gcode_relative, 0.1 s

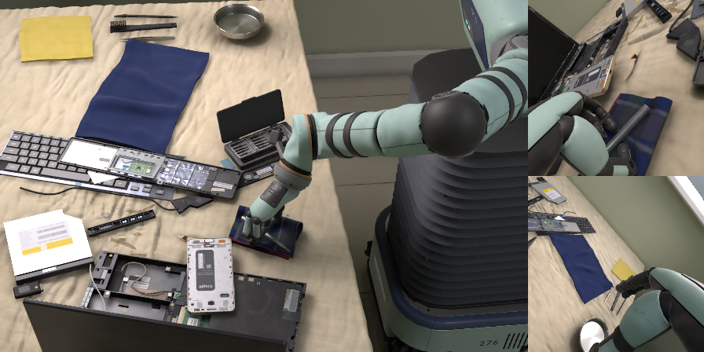R 467 -145 291, 0 0 -100, 100 0 0, 81, tips 13 -10 103, 18 89 104, 3 90 105. L 580 327 2, -1 0 -100, -75 -66 0, 11, tips 14 -23 91, 15 -56 91, 6 -37 59. Camera 725 1306 1171, -10 -69 -72, -99 11 3

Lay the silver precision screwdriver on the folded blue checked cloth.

T2 G91 G1 X0.0 Y0.0 Z0.0 A0.0 B0.0 C0.0 S15.3
T2 M100 (thumb) 0.0 -0.6 -1.6
